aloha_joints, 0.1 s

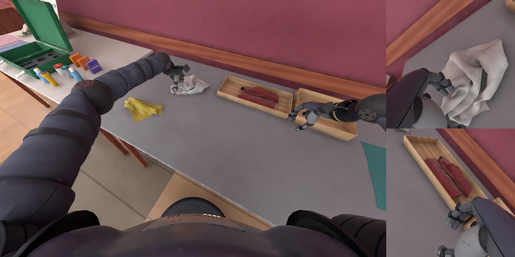R joints 102 97 -106 119 74 -51 29, 452 -425 104, 0 9 -100, 100 -1 0, 37, tips 15 21 124, 23 73 125, 6 73 126, -10 40 66, -22 39 60. L joints 84 11 -92 42 75 -44 21, 776 83 58, 5 -2 -100, -96 28 -6, 58, tips 15 -10 125, 24 -83 125, 6 -83 125, -10 -40 66, -21 -39 59. Torso joints 623. Base. Head 0 54. Camera 123 0 525, 58 0 -81, 0 -100 0
[1.458, 0.200, -1.611, 0.737, 1.310, -0.775, 0.364, 0.60, 0.015, -0.010, 0.125, 0.024, -0.083, 0.125, 0.006, -0.083, 0.125, -0.010, -0.040, 0.066, -0.021, -0.039, 0.059, 1.781, 1.687, -1.854, 2.071, 1.293, -0.894, 0.509, 0.38, 0.015, 0.021, 0.124, 0.023, 0.073, 0.125, 0.006, 0.073, 0.126, -0.010, 0.040, 0.066, -0.022, 0.039, 0.060, 0.623, 0.000, 0.000, 0.000, -0.001, 0.950]

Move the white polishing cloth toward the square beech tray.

[1.434, 0.157, -1.590, 0.634, 1.345, -0.773, 0.278, 0.60, 0.015, -0.010, 0.125, 0.023, -0.083, 0.126, 0.006, -0.084, 0.126, -0.010, -0.040, 0.065, -0.022, -0.039, 0.059, 1.781, 1.687, -1.854, 2.071, 1.294, -0.894, 0.509, 0.39, 0.015, 0.021, 0.124, 0.023, 0.072, 0.125, 0.006, 0.073, 0.126, -0.010, 0.040, 0.066, -0.021, 0.039, 0.060, 0.623, 0.000, 0.000, 0.000, -0.001, 0.949]
